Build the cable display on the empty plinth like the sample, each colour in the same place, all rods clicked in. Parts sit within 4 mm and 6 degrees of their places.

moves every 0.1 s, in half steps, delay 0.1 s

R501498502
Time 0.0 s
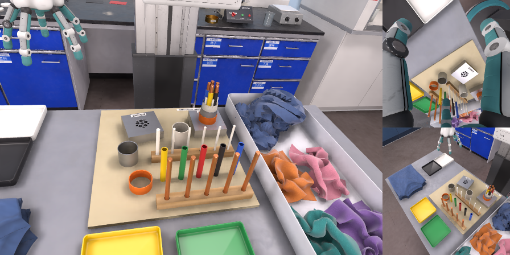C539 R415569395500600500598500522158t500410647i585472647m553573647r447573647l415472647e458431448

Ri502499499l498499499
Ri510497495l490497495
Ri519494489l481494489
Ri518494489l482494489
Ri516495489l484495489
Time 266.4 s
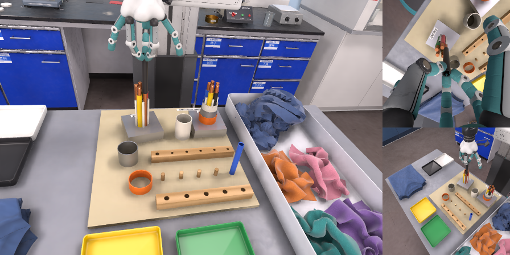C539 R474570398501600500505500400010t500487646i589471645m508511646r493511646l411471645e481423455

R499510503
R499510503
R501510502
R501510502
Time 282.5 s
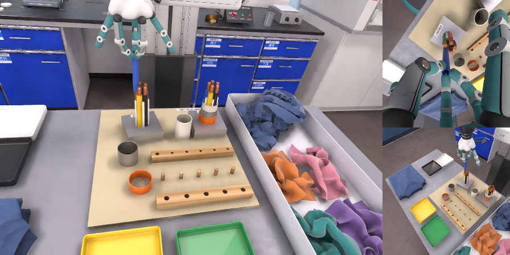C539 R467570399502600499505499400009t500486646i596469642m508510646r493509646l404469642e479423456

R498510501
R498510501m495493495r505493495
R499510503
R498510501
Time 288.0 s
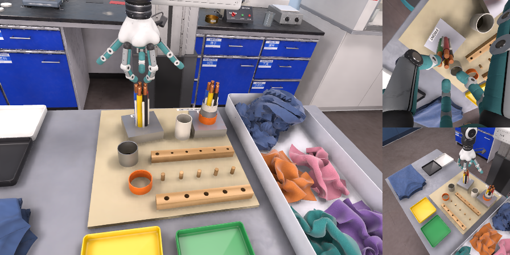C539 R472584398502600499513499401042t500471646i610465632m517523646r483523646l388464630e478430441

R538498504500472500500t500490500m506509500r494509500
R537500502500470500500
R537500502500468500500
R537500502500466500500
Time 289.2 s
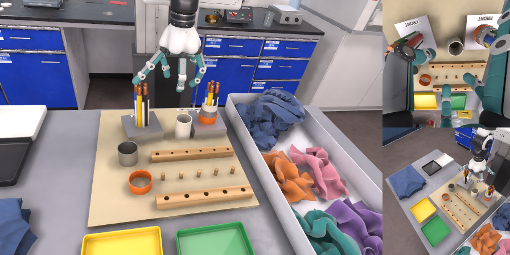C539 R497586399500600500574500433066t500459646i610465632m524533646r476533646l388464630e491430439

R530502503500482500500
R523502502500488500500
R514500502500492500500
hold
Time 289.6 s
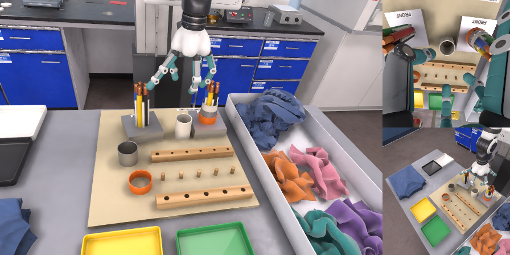C539 R503587399500600500582500442066t500459646i610465632m524533646r476533646l388464630e494431439

hold
hold
R498502501
R498512501e500514500
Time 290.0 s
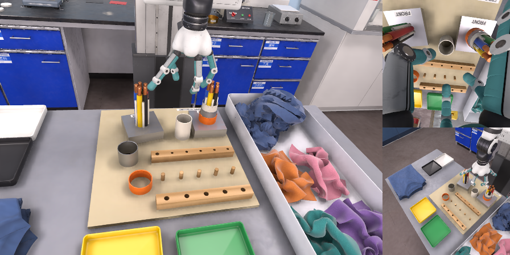C539 R504587399500600500582500443066t500459646i610465632m524533646r476533646l388464630e495431439

R498526501e499528503
R497538504e498540501
R499548503e501546493
R498552501e502548490
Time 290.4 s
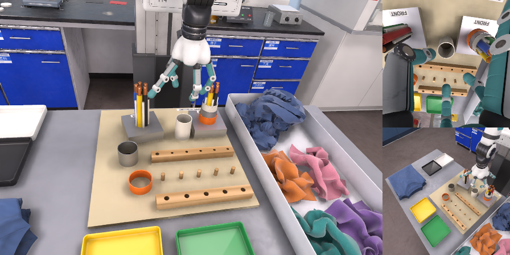C539 R504594399500600500582500443066t500459646i610465632m524533646r476533646l388464630e495437438

R498548501e501546493
R498538501e499540503
R497538504e499540503
R497538504e499540503
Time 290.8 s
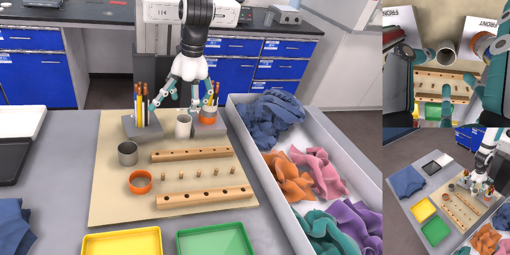C539 R504605399500600500582500443066t500459646i610465632m524533646r476533646l388464630e495447437

R498538501e498540501
R498540501e500542500
R498542501e499542498
R498538501e499540503
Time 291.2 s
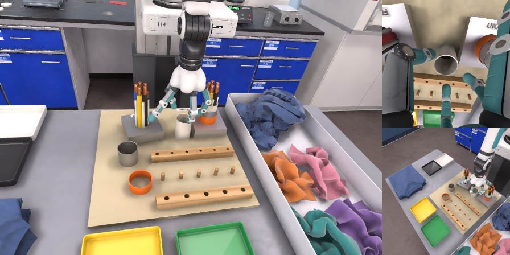C539 R504614399500600500582500443066t500459646i610465632m524533646r476533646l388464630e495456437

R498526501e497534512
R499514503e497520512
hold
hold
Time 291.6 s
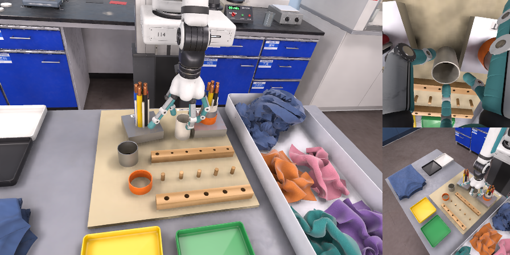C539 R504619399500600500582500443066t500459646i610465632m524533646r476533646l388464630e495463439

hold
hold
R496498502i503499497
R496498500t500503500m498497500r501498500
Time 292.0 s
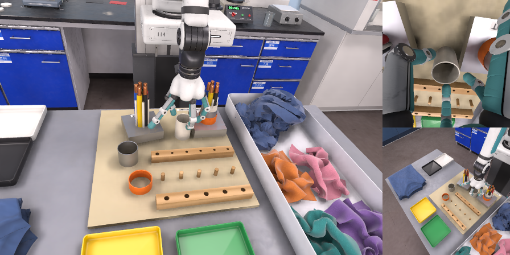C539 R504619399500600500582500443066t500459646i610465632m524533646r476533646l388464630e495463439

R496500500t500504500m498496500r502497500
Rt500504500m498496500
Rt500504500m498497500r502497500
Rt500504500m497497500r502497500
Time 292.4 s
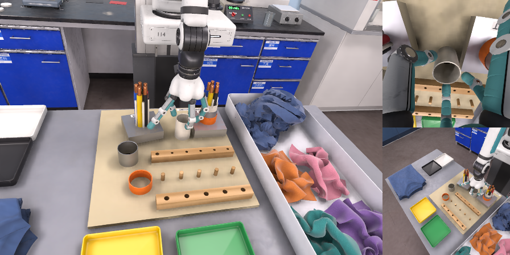C539 R503619399500600500582500443058t500463646i610464632m522530646r478531646l388464630e495463439

Rt500504500m497497500
Rt500504500m497497500r502497500
Rt500504500m498496500
Rt500504500m498496500r502497500
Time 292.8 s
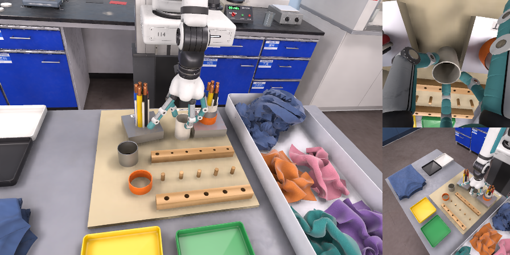C539 R503619399500600500582500443050t500468646i610464632m519527646r480528646l388464630e495463439

Rt500499500m501500500
Rt500501499m499499499r500500501
Rt500505498i501499499m497497498r501498499l501500500
Rt500509497i498500501m495494498r503496498l504501503
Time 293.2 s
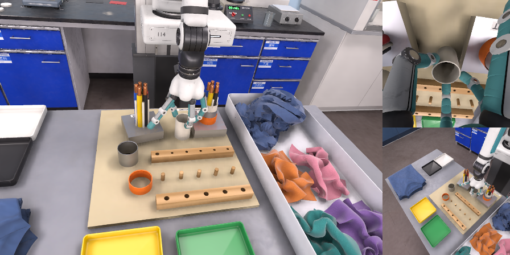C539 R503619399500600500582500443048t500469646i610464632m519526646r481527647l388464630e495463439

Rt500509497i495501504m495493497r504494497l507502506
Ri494502505l506502505
Ri494502505l504501503
Ri494502505l503501502
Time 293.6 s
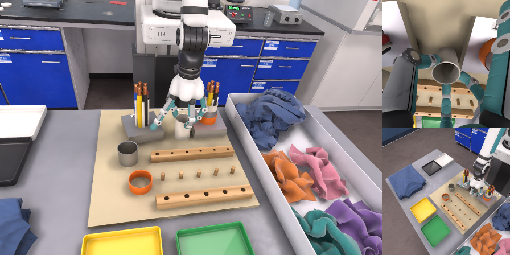C539 R503619399500600500582500443046t500470646i606465636m518525646r481526646l397467638e495463439

Ri494502504
R498492501
R499486503
R499476503i496502502r504495498l498499498
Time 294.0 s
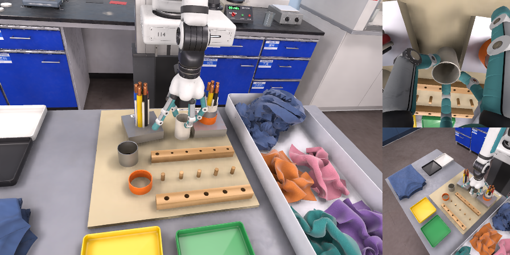C539 R503618399500600500582500443046t500470646i599468640m518525646r481526646l403468642e495463439

R501468502i495502503
R499458503i495502503
R494450501i495501503
R494440501
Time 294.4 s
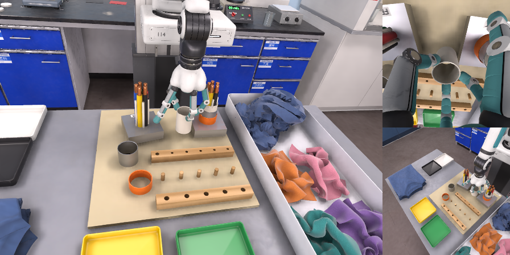C539 R504611399500600500582500443046t500470646i594470643m518525646r481526646l405469643e493459445

R497432499
R497428499
R496428500
R487430502
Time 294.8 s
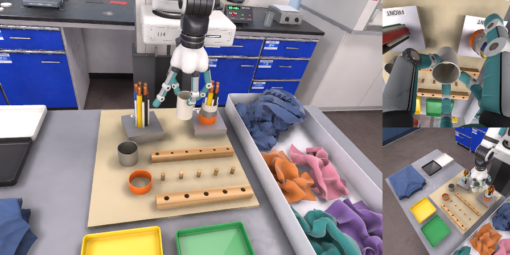C539 R503596398500600499582500443046t500470646i591470645m518525646r481526646l405469643e490454459

R479432502500498500500
R470436502500492500500
R464440504502486499500
R460444504502484499500
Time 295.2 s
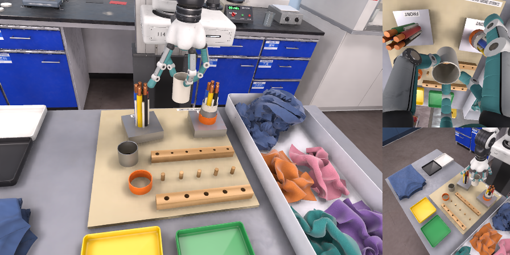C539 R498582399500600499585499447046t500470646i591470645m518525646r481526646l405469643e487451473

R458448501500480500500
R452456501500478500500
R444468503501480502500
R441480502501482502500
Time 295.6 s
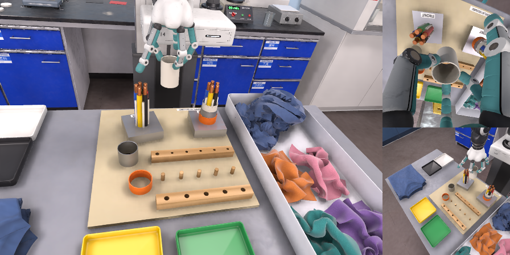C539 R489571399501600500592499460046t500470646i591470645m518525646r481526646l405469643e485451482

R445490500501484502500
R450496498500488500500
R457500499498490501500
R462502501
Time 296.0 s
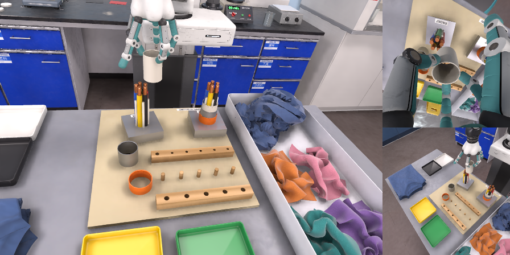C539 R477569399501600500595499470046t500470646i591470645m518525646r481526646l405469643e485451484

R466504503501496502500
R475508503
R486512503
R493512504
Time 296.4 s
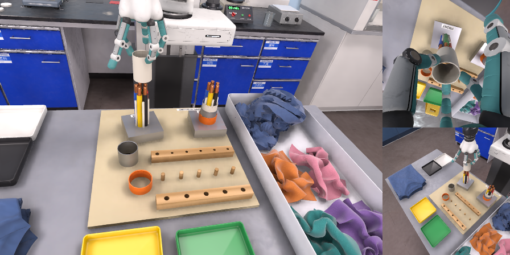C539 R471571399501600500596499473046t500470646i591470645m518525646r481526646l405469643e485451482

R496508502
hold
R500500500i501500499m496494498r505494497
hold
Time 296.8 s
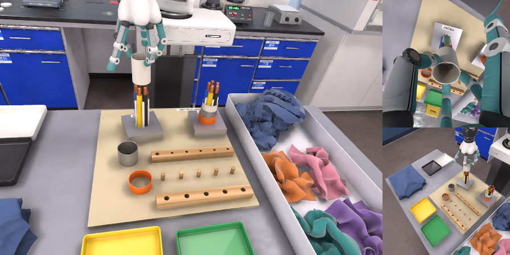C539 R471573400500600500596500473046t500470646i591470645m518525646r481526646l405469643e485451481

hold
R498502501i498501501
R497506499
R497512499
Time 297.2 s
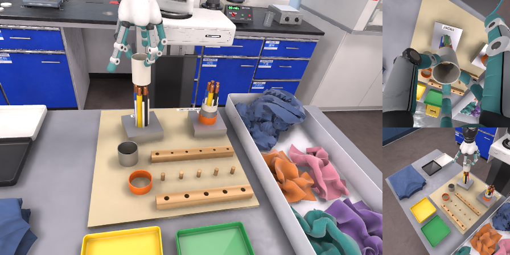C539 R471573400500600500596500473046t500470646i591470645m518525646r482526646l405469643e485451481

R497518499
R498522501
R498522501
R498516501
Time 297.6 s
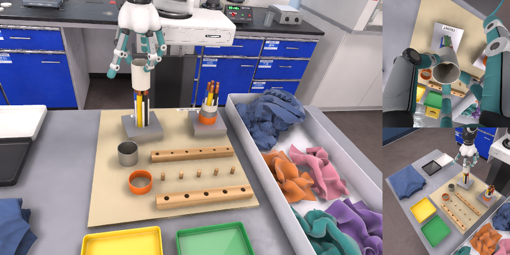C539 R471577399500600500596500473046t500470646i589471645m518525646r482526646l405469643e484451478

R498510501
R499506503
R499506503
R498504501
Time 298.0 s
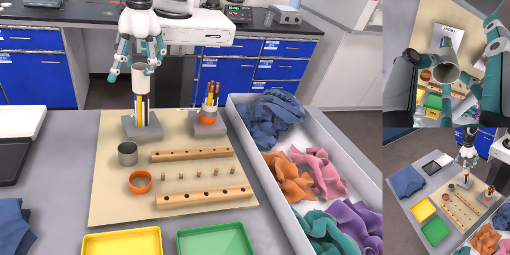C539 R470580399500600500596500473046t500470646i589471645m518525646r482526646l405469643e484451476

hold
R499500498
hold
hold
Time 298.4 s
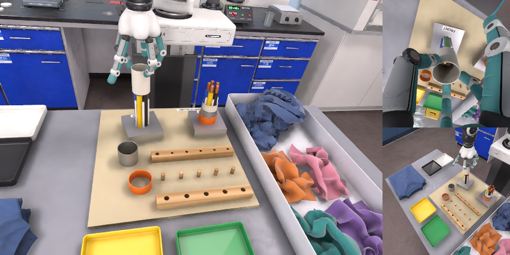C539 R470580399500600500596500473046t500470646i589471645m518525646r482526646l405469643e484451475

R498498501
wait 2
R498500501503500501500
R500502500
hold
R499504503
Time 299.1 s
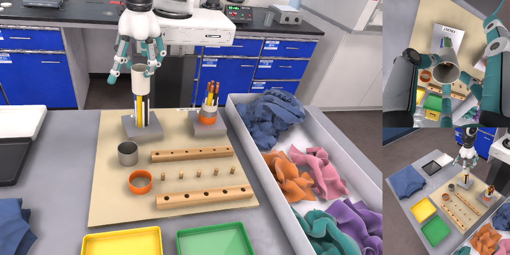C539 R470580399500600501596501473046t500470646i589471645m518525646r482526646l405469643e484451474

R499506503
R498508501
R498510501
R496510502
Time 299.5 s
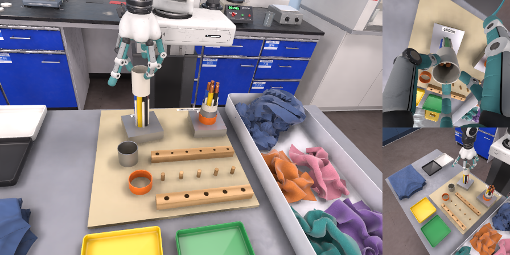C539 R471582399500600501596501473046t500470646i589471645m518525646r482526646l405469643e484451473

R498510501
R498510501
R501508502m495494497r503494497
R499506503
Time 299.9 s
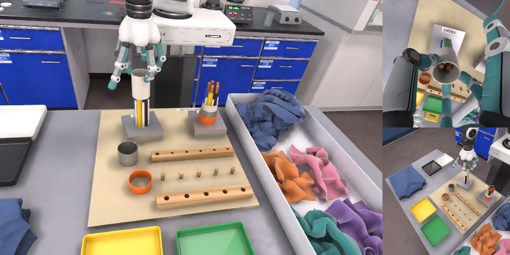C539 R470584399500600501596501473046t500470646i589471645m518525646r482526646l405469643e483452471

R498504501
R498502501
hold
hold
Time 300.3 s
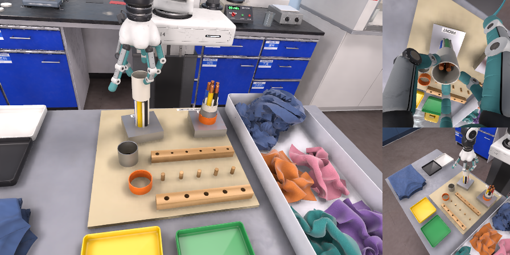C539 R470586399500600501596501473046t500470646i589471645m518525646r481526645l405469643e483452470

hold
R498500501
R498502501
R500502500
R500504500
R500504500
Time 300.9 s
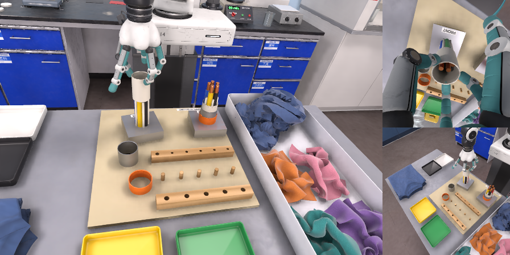C539 R471586399500600501596501473046t500470646i589471645m518525646r481526645l405469643e483452470

R498504501
R498506501
R499510503
R499512503
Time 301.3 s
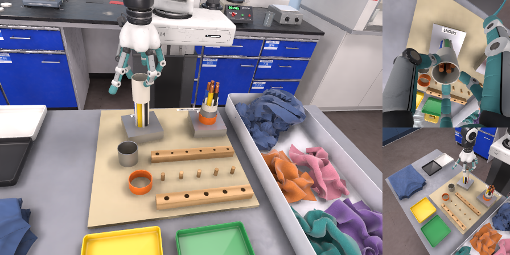C539 R470588399500600501596501473046t500470646i589471645m518525646r481526645l405469643e483452468

R498510501
R498510501m496494498r505495498
R498510501
R499510503
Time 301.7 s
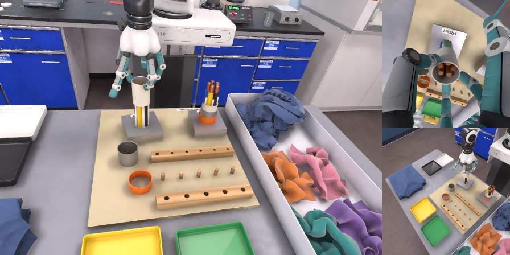C539 R470590399500600501596501473046t500470646i589471645m518525646r481526645l405469643e482452466

R499510503
R498510501
R498510501
R500510500
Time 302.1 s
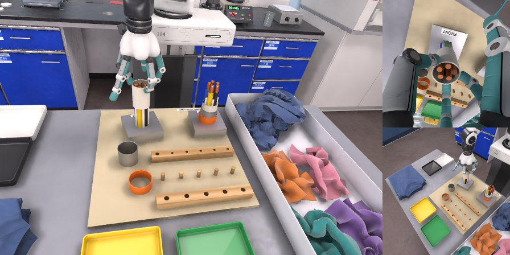C539 R470593399500600501596501473046t500470646i589471645m518525646r481526645l405469643e482453464

R501510502
R498510501
R498510501
R498508501
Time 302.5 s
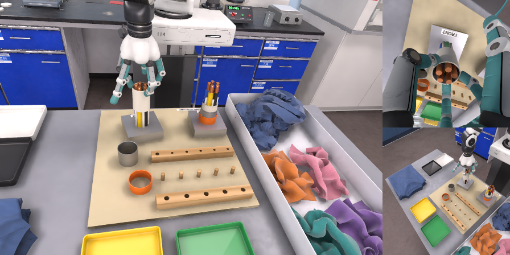C539 R470595399500600501596501473046t500470646i589471645m518525646r481526645l405469643e482453462

R499508503
R499510503
R498510501
R498510501
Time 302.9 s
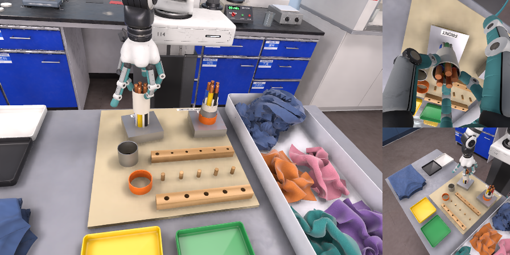C539 R470598399500600501596501473046t500470646i589471645m518525646r481526645l405469643e481454459

R498510501
R498510501
R498510501r503494498
R498512501
